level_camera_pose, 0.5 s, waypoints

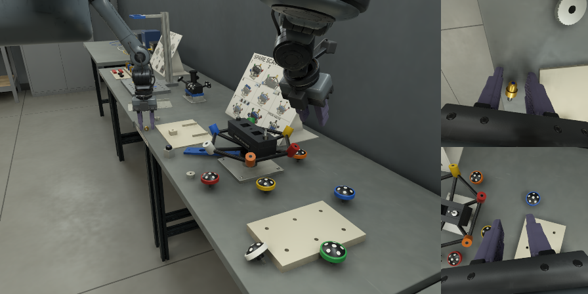R 211 265 723, 37 82 44, 76 0 -65, 36. L -308 518 1304, 0 100 -4, 99 0 14, 36. Base. Camera 531, 0 43 90, 100 0 0
R553566431537582544576500435036 L423630576500600496599500514036 B500500500

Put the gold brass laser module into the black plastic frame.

L423630576500600496599500514003 B499501500
